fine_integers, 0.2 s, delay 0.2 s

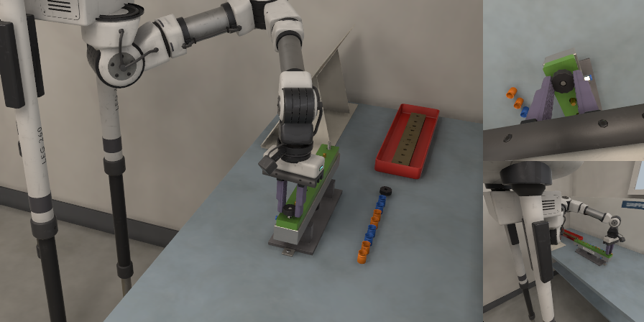R 672 -90 122, 1 0 -100, -99 13 -1, 27. Base. Camera 921 -1127 797, -29 83 -47, 94 34 3
67247,-8953,12172,-20721,23539,-29,2679,0,0,0

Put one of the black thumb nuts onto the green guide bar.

67234,-8952,11972,-16968,26252,-63,20,18,13,-2
